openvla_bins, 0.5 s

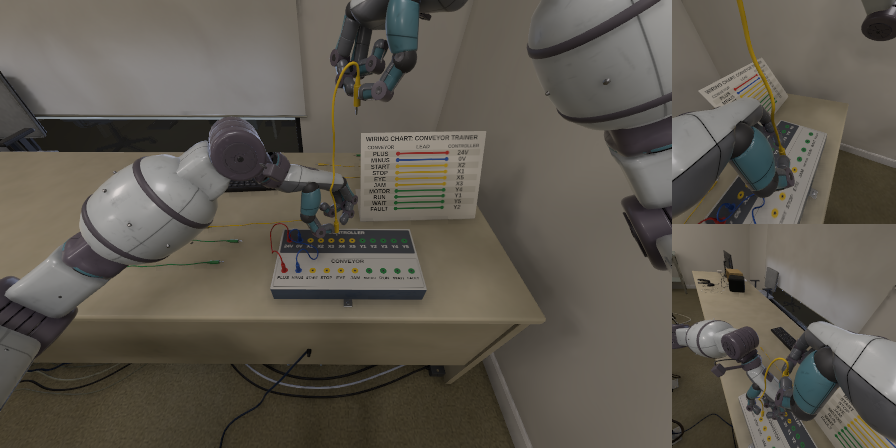R 30 -184 362, -30 80 52, -65 -57 50, 0, tips 24 43 133, 27 69 135, 9 56 78. L 3 8 538, 29 83 47, -72 52 -47, 8, tips 24 -38 134, 26 -78 136, 8 -54 93. Base. Head 0 45. Camera 629, 0 -71 -71

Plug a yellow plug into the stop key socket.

128 128 128 128 128 128 0 128 128 128 128 128 128 128 128 128 128 127 129 128 128 128 0 128 126 128 129 135 128 128 128 128 128 128 128 128 128
